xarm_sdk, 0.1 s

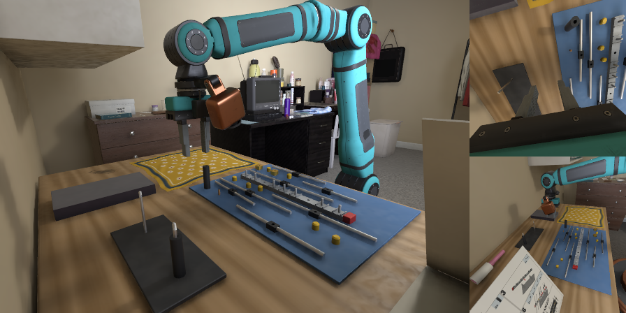R 727 -221 164, 0 0 -100, -97 24 0, 40. Base. Camera 1112 200 303, -75 -60 -27, -62 79 -3
arm.set_servo_cartesian([726.8, -221.5, 164.5, -180.0, 0.3, -103.8])
arm.set_gripper_position(312)
base.move(0.0, 0.0, 0.0)

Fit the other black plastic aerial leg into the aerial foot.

arm.set_servo_cartesian([669.3, -264.2, 163.1, -180.2, 0.0, -103.8])
base.move(-0.1, 0.0, 0.0)
